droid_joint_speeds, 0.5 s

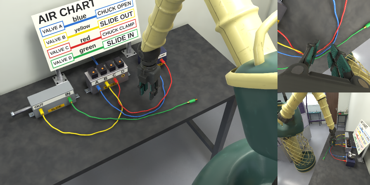R joints 130 14 -7 109 -9 -20 72, 675 -380 100, 0 0 -100, -98 -18 0, 36. Torso joints 780. Base. Camera 60 306 1131, 46 -47 -75, -73 -69 -2

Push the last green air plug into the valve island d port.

[0.09, 0.17, -0.26, 0.17, 0.23, 0.15, 0.20, 0.68, 0.000, 0.000, 0.000, 0.000]
